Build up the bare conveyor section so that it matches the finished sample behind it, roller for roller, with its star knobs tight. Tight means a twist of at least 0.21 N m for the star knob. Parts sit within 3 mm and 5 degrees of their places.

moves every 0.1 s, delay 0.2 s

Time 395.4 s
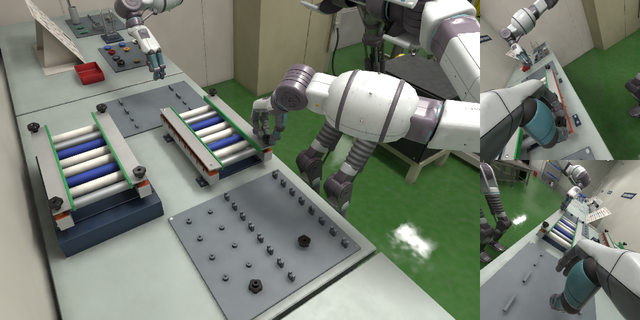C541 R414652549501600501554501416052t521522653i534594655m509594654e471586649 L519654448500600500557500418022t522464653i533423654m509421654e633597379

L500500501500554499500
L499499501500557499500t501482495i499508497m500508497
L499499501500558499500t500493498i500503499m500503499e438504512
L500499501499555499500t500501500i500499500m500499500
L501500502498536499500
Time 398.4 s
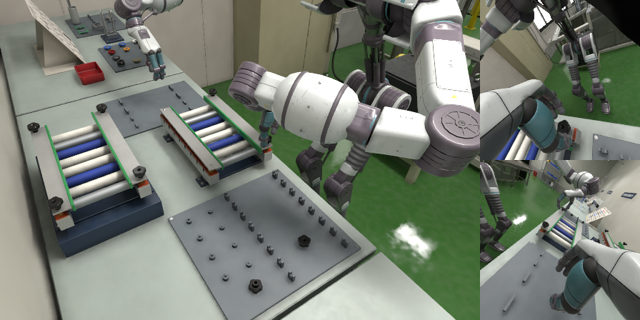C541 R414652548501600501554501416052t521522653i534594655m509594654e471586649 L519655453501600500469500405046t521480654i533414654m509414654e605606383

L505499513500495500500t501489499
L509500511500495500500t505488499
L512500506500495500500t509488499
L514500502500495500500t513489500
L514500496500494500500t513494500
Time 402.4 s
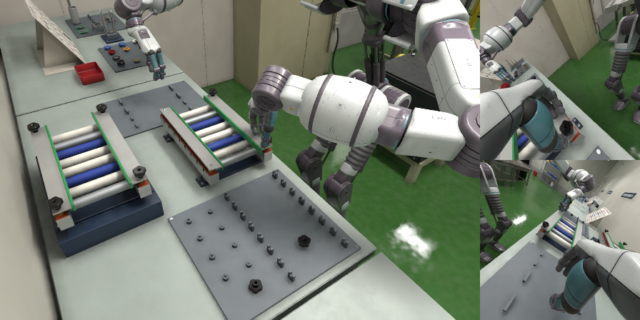C541 R414652549501600501554501416052t521522653i534594655m509594654e471586649 L514655452501600500531500405043t515477653i533414654m509414654e620604381

L502500514500495501500t507489499
L507500513500495500500t510490500
L510500509500495500500t510495500
L514500505500495500500t513499501
L514500499500494500500t511504501
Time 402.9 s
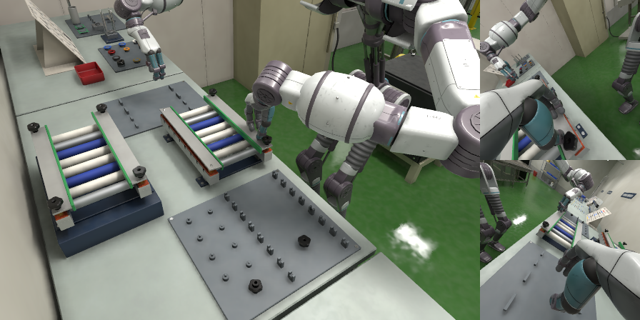C541 R414652549501600501554500416052t521522653i534594655m509594654e471586649 L514655458500600500539500408029t514463651i533414654m509414654e618605381

L512500494500494500500t507508502
L509501490500494500500t503510502
L504502487500495500500t500512502
L500502485500495500500t497512502
L495501486501495500500t494512502e506496499
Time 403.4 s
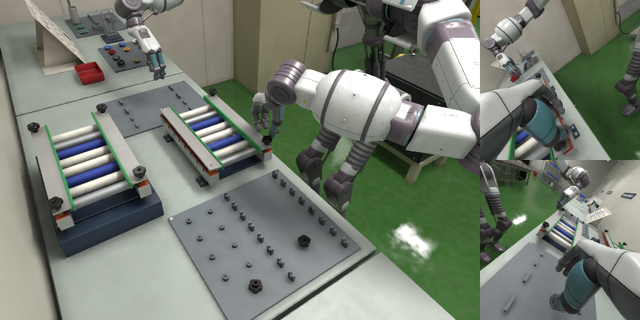C541 R415652549501600501554500416052t521522653i534594655m509594654e471586649 L519655457500600500547500412028t529463652i533414654m509414654e626604380

L491501488500495500500t492509501e501495499
L487500490500495500500t490505500
L484500494500495500500t489500499
L483501499500495500500t490496499
L483500504500495500500t493493499
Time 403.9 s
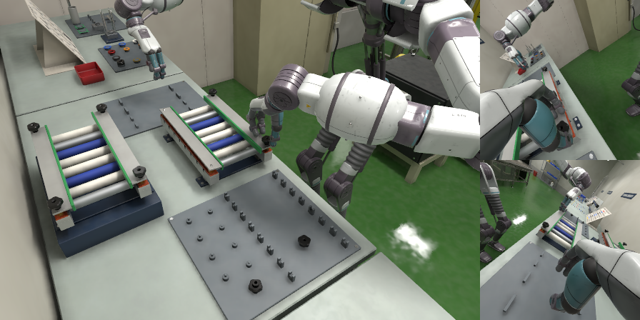C541 R415652549501600501554501416052t521522653i534594655m509594654e471586649 L516655450500600500555500417045t525480654i533414654m509414654e628602380

L487500510500495501500t497491499
L491500514500495501500t501491499
L498500516500495500500t503492499
L504499517500495500500t506493500
L510500515500495500500t508494500
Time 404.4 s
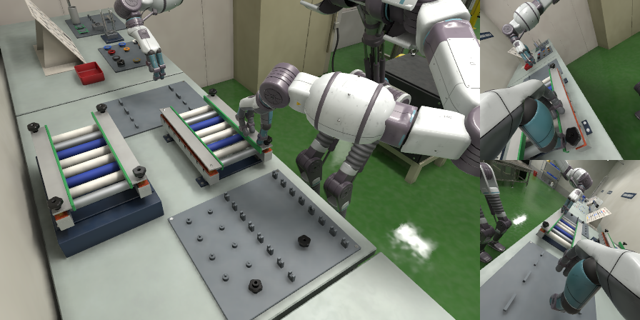C541 R414652549501600501554501416052t521522653i534594655m509594654e471586649 L509655453500600501563500422040t514474653i533414654m509414654e623604380

L514500511500495500500t511496501
L518501505500495500500t512501501
L518501498500494500500t509505502
L515502491500494500500t505507501
L511501487501495500500t501508501
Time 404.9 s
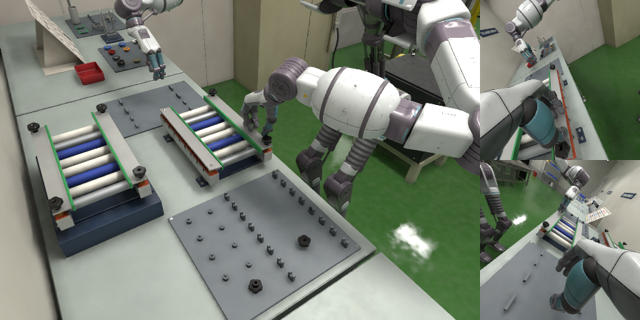C541 R414652549501600501554500416052t521522653i534594655m509594654e471586649 L515655459500600500569500427028t523463652i533414654m509414654e625604380

L505501484500495500500t497506501
L500500483500495500500t495504500e512493498
L494500484500495500500t494503500e505494498
L488500486500495500500t493501500
L484500490500495500500t494499500
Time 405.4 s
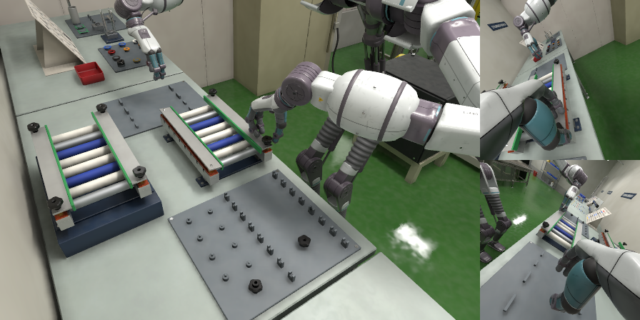C541 R414652549501600501554500416052t521522653i534594655m509594654e471586649 L519655451500600500576500435038t526472654i533414654m509414654e634601380

L481500495500495500500t495496499
L482500502500495500500t497494499
L484500508500495500500t499493499
L488500513500495501500t501493499
L493500516500495501500t503494500
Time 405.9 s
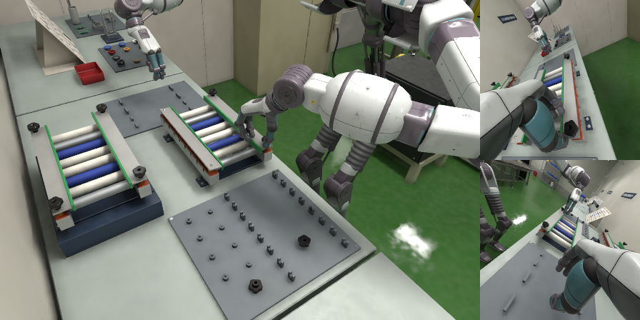C541 R414652549501600501554501416052t521522653i534594655m509594654e471586649 L511655448501600501581500442040t517474653i533414654m509414654e631602380

L499500518500495500500t506494500
L505500517500495500500t506497500
L511501514500495500500t509500501
L516501510500495500500t509503501
L517501502500495500500t505506501
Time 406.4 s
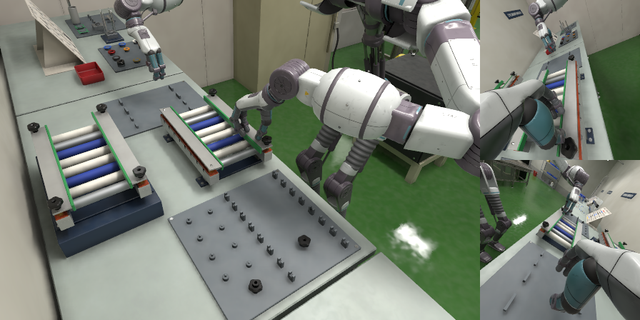C541 R414652549501600501554500416052t521522653i534594655m509594654e471586649 L509655455500600501586500449029t518463652i533414654m509414654e625604380

L517501496500495500500t503508501
L516500491500496500500t500508501
L514501487t498508501e522490498
L510500483t496506501
L505500481t496502500
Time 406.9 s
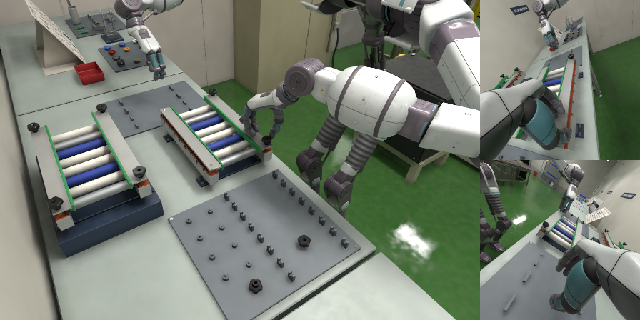C541 R414652549501600501554500416052t521522653i534594655m509594654e471586649 L517655455500600500590500456035t527470653i533414654m509414654e633604380

L502501487t497498500
L500501495t498497500
L500500499
hold
hold
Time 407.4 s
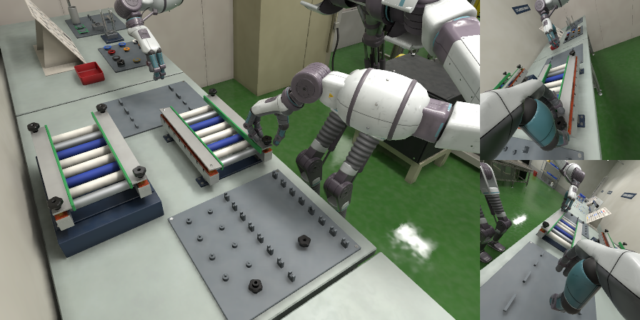C541 R414652549501600501554500416052t521522653i534594655m509594654e471586649 L519655449500600501590500456037t522471654i533414654m509414654e640600380

hold
L500500500500493500500
L499499500500486500500
L500499500500483500500
L500498500500483500500
L500499500499483500500
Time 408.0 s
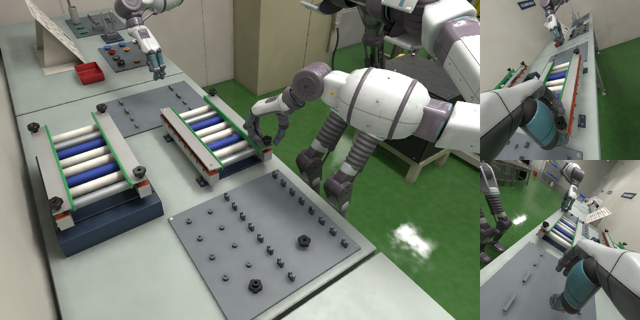C541 R414652549501600501554500416052t521522653i534594655m509594654e471586649 L519655448501600501593500464036t521471654i533414654m509414654e640601380

L500499500499484501500
L500500500500489501500
L500500501500496500500
hold
Lt500497500m500501501
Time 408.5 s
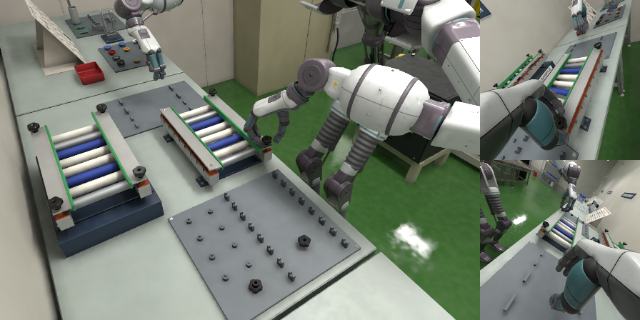C541 R414652549501600501554500416052t521522653i534594655m509594654e471586649 L519655448500600501600500491036t521471654i533414654m509414654e640603380

Lt500494500i500504501m500504501
Li500507500
Lt500495500i500505500m500506500
Lt500500499i500505500m500506500
Lt500492498i500503499m500503498
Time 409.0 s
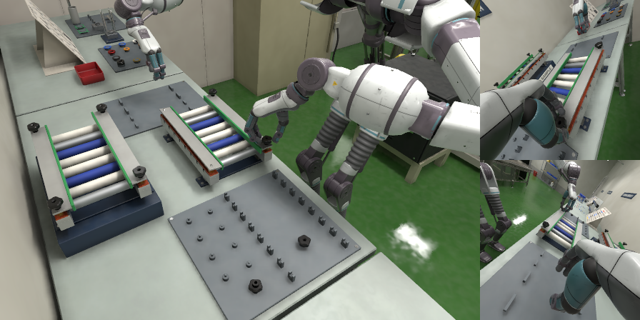C541 R414652549501600501554500416052t521522653i534594655m509594654e471586649 L519655449501600501600500491029t521467654i534417655m509417655e639603380

Lt502478493i499509497m500509495
Lt504465488i498514495m499514493
L500499500500502500500t504462485i498515495m499516493
L499500500500515500500i498515495m499516493e502491498
L499500500500529500500t504464486
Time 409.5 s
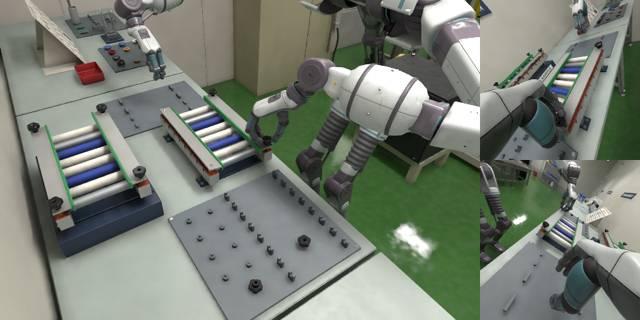C541 R414652549501600501554501416052t521522653i534594655m509594654e471586649 L519655449501600501600499491022t522464653i534422654m509421654e639603380

L499499500500537500500
L499500501501539500500t502466487m500515494
L499500501501539500500t501469488i497514495m500514494
L499499501501537500500t500470489i498513496m500512495
L500499502501524499500t499472490i498512496
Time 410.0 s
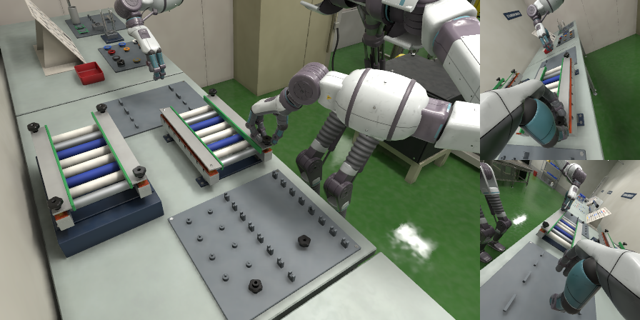C541 R414652549501600501554501416052t521522653i534594655m509594654e471586649 L519655448500600500581500442021t524463653i534422654m509421654e639599379

L500499502501510499500m500511496
Lt497473491m500510496
hold
L500500502500504500500
L500500502500516500500t496474491i498512496
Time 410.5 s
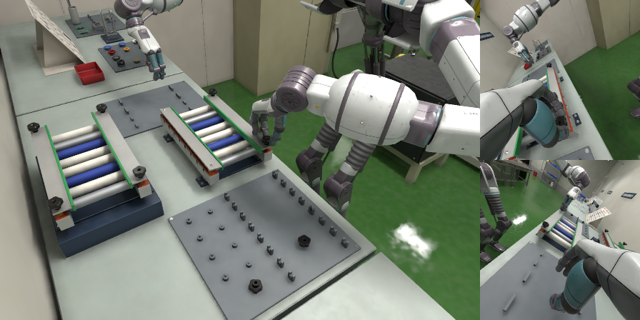C541 R414652549501600501554501416052t521522653i534594655m509594654e471586649 L519655448500600500562500422022t525463653i534421654m509422654e634600379

L500500502500530500500e475503501
L500500502500537499500t495473491
L500499502500537499500t495471490i499513496m500511496
L501499502501525499500
hold
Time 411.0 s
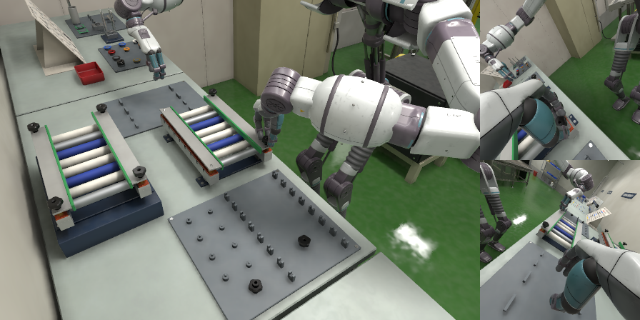C541 R414652549501600501554501416052t521522653i534594655m509594654e471586649 L519655448500600500527500404022t525463653i533421654m509422654e626601380

hold
Lt493472490
Lt495479493i498510497m500508497
Lt498493498i499503499m500503499
Lt500501500i500499500m500499500
hold
